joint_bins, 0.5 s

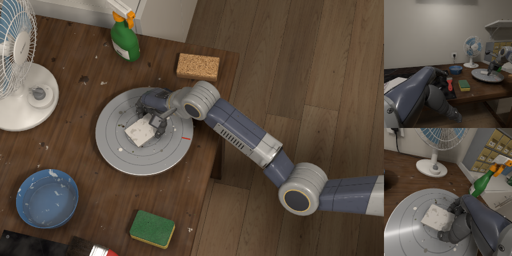R joints 5 69 27 40 -20 -63 18, 755 -353 61, 19 23 -96, 81 -58 2, 37, tips 16 10 124, 15 79 125, 6 45 63, -10 43 56, -22 42 51. L joints -33 17 17 139 5 -83 32, 434 43 186, 42 -59 -69, -90 -16 -41, 96, tips 15 12 123, 21 -106 124, 4 -106 125, -13 -107 122, -28 -104 102. Torso joints 446. Camera 442 304 1471, 13 -43 -90, -97 -24 -3

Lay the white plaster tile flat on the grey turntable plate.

128 129 128 129 128 127 129 108 127 105 131 126 150 132 128 128 128 128 128 128 128 128 128 128 128 128 128 128 128 128 255 128 128 128 128 128 128 128 128 128 128 128 128 128 128 128 128
